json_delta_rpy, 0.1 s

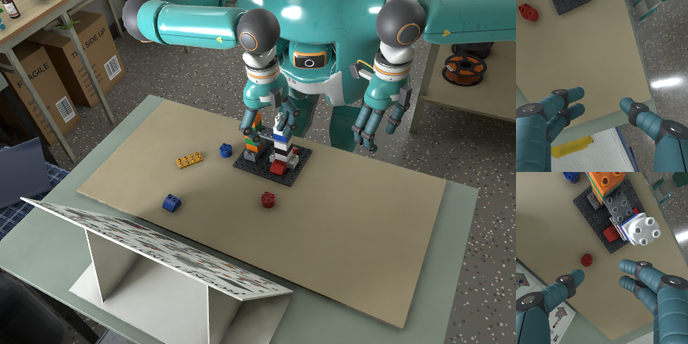R 470 35 176, 0 3 -100, -78 62 2, 42, tips 0 -30 145, 12 29 146, -12 29 146. L 435 248 202, 0 0 -100, -87 50 0, 43, tips 0 31 145, 12 -29 147, -12 -29 147. Base. Camera 1056 305 784, -59 -31 -75, -38 92 -8

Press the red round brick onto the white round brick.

{"right": {"position": {"x": 3.7, "y": -0.1, "z": -5.5}, "rotation": {"roll": -0.2, "pitch": 0.0, "yaw": -3.6}, "grip": 0.34}}
